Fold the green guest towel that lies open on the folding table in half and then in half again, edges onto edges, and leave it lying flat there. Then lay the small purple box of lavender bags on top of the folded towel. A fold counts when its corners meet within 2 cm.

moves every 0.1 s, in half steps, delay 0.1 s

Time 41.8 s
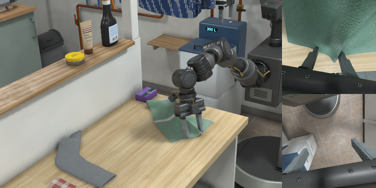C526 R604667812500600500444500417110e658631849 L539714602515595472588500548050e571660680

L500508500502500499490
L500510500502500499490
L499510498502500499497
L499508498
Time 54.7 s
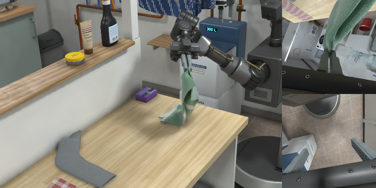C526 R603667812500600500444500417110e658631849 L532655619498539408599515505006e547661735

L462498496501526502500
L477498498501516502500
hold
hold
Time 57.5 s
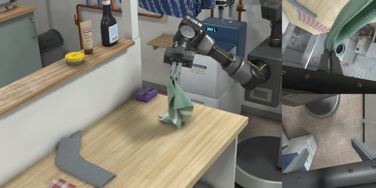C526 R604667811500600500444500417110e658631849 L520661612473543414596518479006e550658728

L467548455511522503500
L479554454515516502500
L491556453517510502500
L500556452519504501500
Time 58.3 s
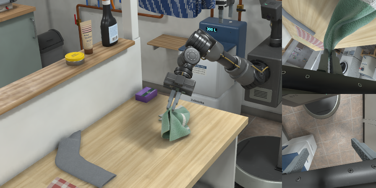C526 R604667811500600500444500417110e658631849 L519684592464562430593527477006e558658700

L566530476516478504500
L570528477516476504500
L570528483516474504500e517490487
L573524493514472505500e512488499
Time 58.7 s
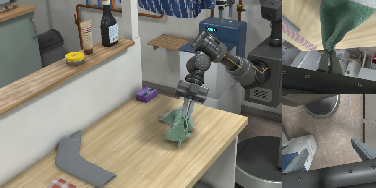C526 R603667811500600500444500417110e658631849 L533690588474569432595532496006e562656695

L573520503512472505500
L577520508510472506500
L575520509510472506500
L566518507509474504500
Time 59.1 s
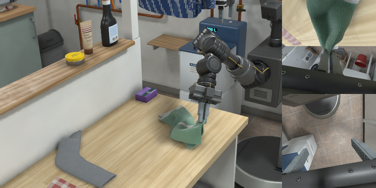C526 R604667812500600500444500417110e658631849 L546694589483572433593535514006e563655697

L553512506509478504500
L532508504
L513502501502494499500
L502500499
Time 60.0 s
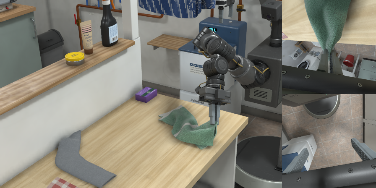C526 R604667812500600500444500417110e658631849 L556697590490575435589536528006e563654698

L558512532507474504500
L563514535507472504500
L566518538507470504500
L565518540507470504500e495492526
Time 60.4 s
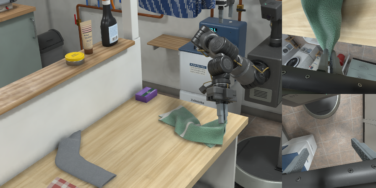C526 R604667812500600500444500417110e658631849 L566699595498578437583537543006e561654701

L562516545509470504500
L559516550509470504500
L558518553509470504500
L554518554511470503500
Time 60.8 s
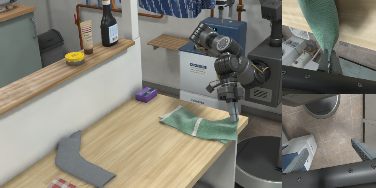C526 R604667812500600500444500417110e658631849 L580703606510582443569536563006e559652708

L551516557511470501500
L549516559511470501500
L546516564511470501500
L540514564511470501500
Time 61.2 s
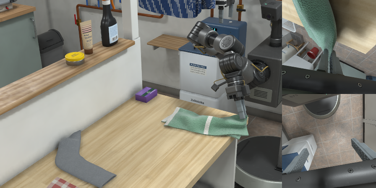C526 R604667812500600500444500417110e658631849 L591707618519586452553532578006e557652713

L534512557511474501500
L527510547508478500500
L516506527
hold
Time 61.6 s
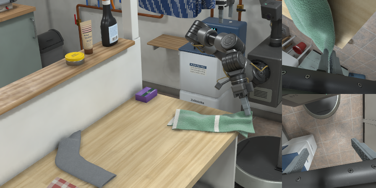C526 R604667812500600500444500417110e658631849 L597709628525588460540528587006e556653717

hold
L502500499
hold
hold
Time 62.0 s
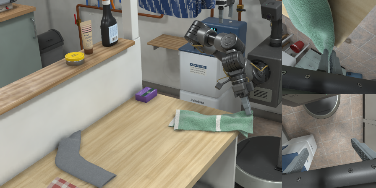C526 R604667812500600500444500417110e658631849 L597709629526588461538528588006e556653717

hold
hold
hold
hold
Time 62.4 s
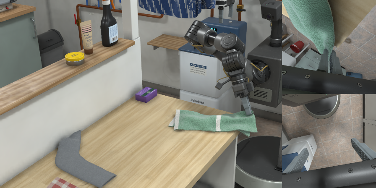C526 R604667812500600500444500417110e658631849 L598710629526588461538528588006e556653717

hold
L500500500500498500526
hold
hold
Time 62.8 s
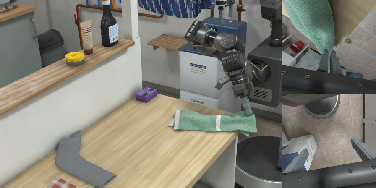C526 R604667812500600500444500417110e658631849 L598710629526588461538528588006e556653717

hold
hold
hold
L499496502
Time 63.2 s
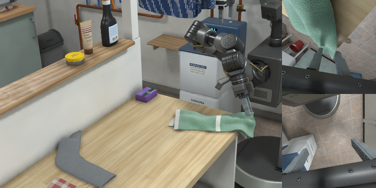C526 R604667812500600500444500417110e658631849 L598710629527588461537528589032e556653717

L494476510
L488452518501500502505
L479434522499494504500
L471428522497486505506
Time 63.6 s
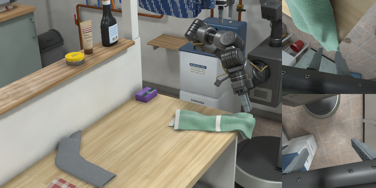C526 R603667811500600500444500417110e658631849 L596705631526588461537528589037e557651720

L463444510496476507500
L462470498495470512505
L462484490494466514500
L461486488494466514506
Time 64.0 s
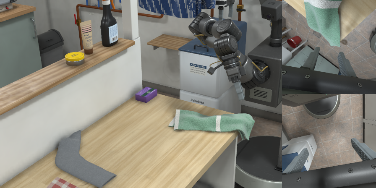C526 R604667812500600500444500417110e658631849 L589694633527589463522532592048e562646725

L462484490494466514500
L462484490494466516505
L461484488492464515500
L461486488492464515506
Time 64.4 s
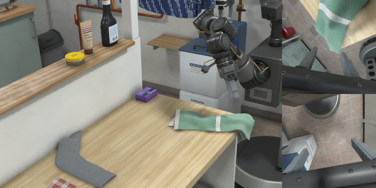C526 R604667812500600500444500417110e658631849 L580690631527590466491538592059e568641722

L462486490494466514500
L462484490494466514505
L462484490494466514500
L461486488494466514506
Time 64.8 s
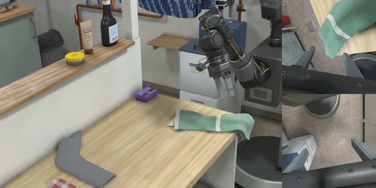C526 R604667812500600500444500417110e658631849 L573687628526591468468540586070e573639719

L461486488492466515500
L461486488492464515505
L460484490494464514500
L462484490494466514506
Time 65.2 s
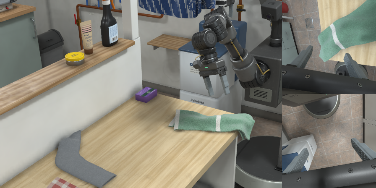C526 R604667812500600500444500417110e658631849 L564684626525592469440539570081e578637711

L461484488492466515500
L461486488492466515505
L459484488494464514500
L459484488494466514505
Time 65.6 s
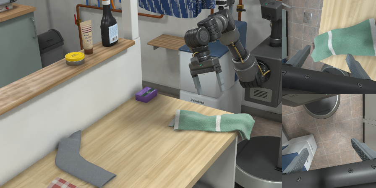C526 R604667812500600500444500417110e658631849 L556681623523593471421535550092e580638705

L461486488494466514500
L464486489494468514503
L469488492493472512500
L475490492494478510500
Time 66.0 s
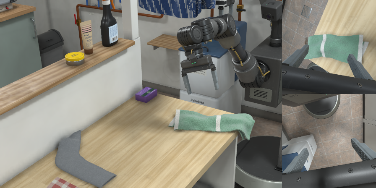C526 R604667812500600500444500417110e658631849 L548678621520594472408528528100e579641699

L487494497497488505500
L496498499
hold
hold
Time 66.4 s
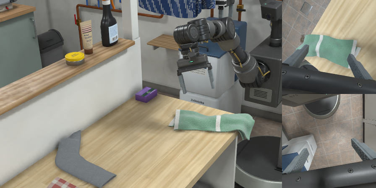C526 R604667812500600500444500417110e658631849 L545677620520594472406526520100e578642698

L490524492500498506492
L477550485499494513480
L468570480501490518500
L463580477501488520468
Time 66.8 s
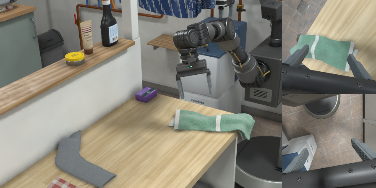C526 R604667812500600500444500417110e658631849 L541685618514595472403519516085e578643696

L461584478500488523500
L463582477500490523490
L468568482499492519500
L475552486500494515500
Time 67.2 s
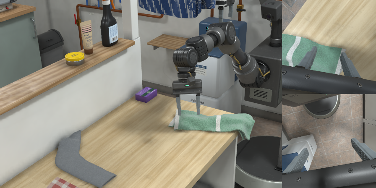C526 R604667812500600500444500417110e658631849 L534700613503596473401505509060e577645693

L485530492498496509500
hold
hold
hold
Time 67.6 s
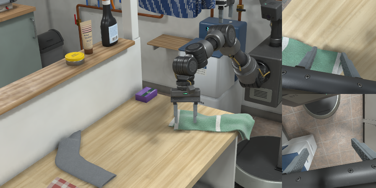C526 R604667812500600500444500417110e658631849 L532706612498596472400500507060e577647690

hold
L501514502
L501526502
L501532502
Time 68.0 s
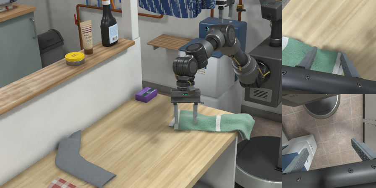C526 R604667812500600500444500417110e658631849 L532708612498596472400500507060e577647691

L501528502502498501500
L501518502
L502506501500500500500
hold
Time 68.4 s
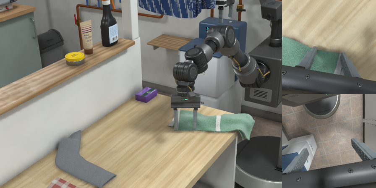C526 R604667811500600500444500417110e658631849 L532713612498596473400500506060e576647690

hold
L500498500
hold
L500500500
L500508500
L500516500
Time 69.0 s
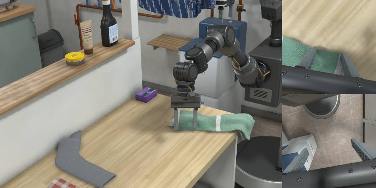C526 R604667812500600500444500417110e658631849 L532713612498596473400500507060e576647691

L500516500
L500510500500500500490
hold
hold
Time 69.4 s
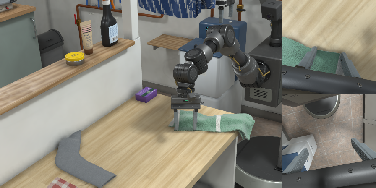C526 R604667812500600500444500417110e658631849 L532714612498596472400500507054e576648691

hold
L498508499500500500490
hold
L500508500500500500497
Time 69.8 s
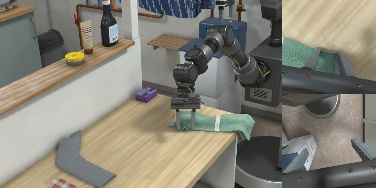C526 R604667812500600500444500417110e658631849 L532714612498596472400500506041e576648691

hold
L500508500502500499492
hold
hold
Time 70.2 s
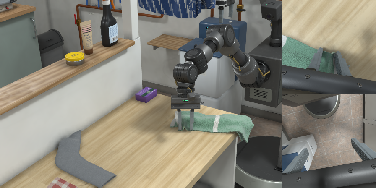C526 R604667812500600500444500417110e658631849 L532714612498596472400500507031e576647691

hold
L499508498500500500490
hold
L499508498500500500497
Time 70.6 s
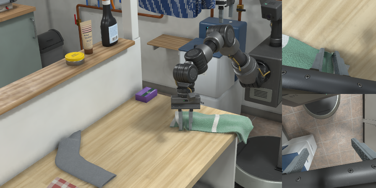C526 R604667812500600500444500417110e658631849 L532714612498596472400500507021e576648691

hold
L500508500502500499490
hold
L499508498500500500495
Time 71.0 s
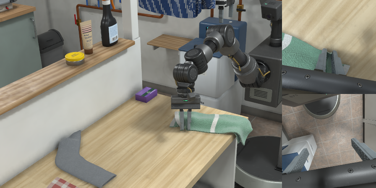C526 R604667812500600500444500417110e658631849 L532714612498596472400500507010e576647691

L499508498500500500495
hold
hold
hold
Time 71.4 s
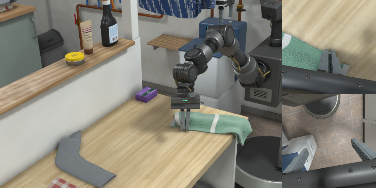C526 R604667812500600500444500417110e658631849 L532714612498596472400500507006e576648691

L502508499502500499490
hold
hold
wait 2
L501488502
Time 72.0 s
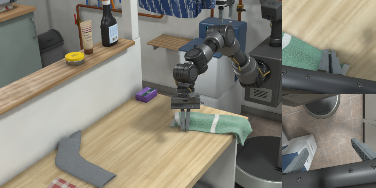C526 R604667812500600500444500417110e658631849 L532714612498596473400499507005e576648691

L502470508
L510460520500504500500
L517462531498510501500
L520472536500514500500
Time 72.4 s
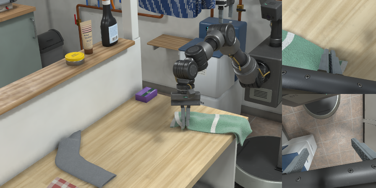C526 R603667811500600500444500417110e658631849 L532710614498596473400500508005e577645693

L520482536500514500500
L512492522502510499500
L505496509
hold
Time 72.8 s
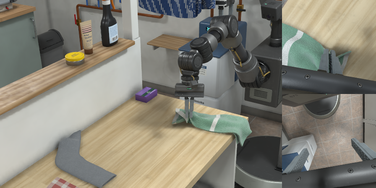C526 R604667812500600500444500417110e658631849 L536705621495596473401500517004e581640699

hold
L500500500
L499490504496500501500
L495472512494502500500
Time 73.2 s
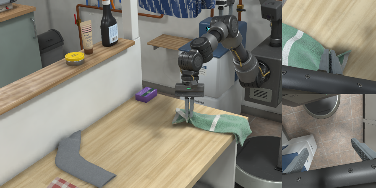C526 R604667812500600500444500417110e658631849 L536705621495596473401500517004e581640699

L493454519492504500500
L492446523490506503500
L490444523488506503500
L488446526488506501500
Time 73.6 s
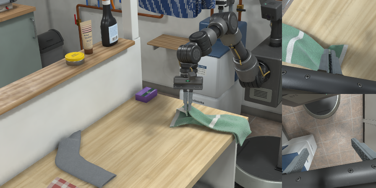C526 R604667812500600500444500417110e658631849 L534696624494594467402500519004e582636707

L487448528487506499500
L486450533487508497500
L486454533487508497500
L485460529489508497500
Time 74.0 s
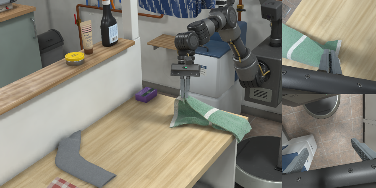C526 R604667812500600500444500417110e658631849 L531685630493591459403503524004e581634717

L489472520493506498500
L494486510
hold
hold
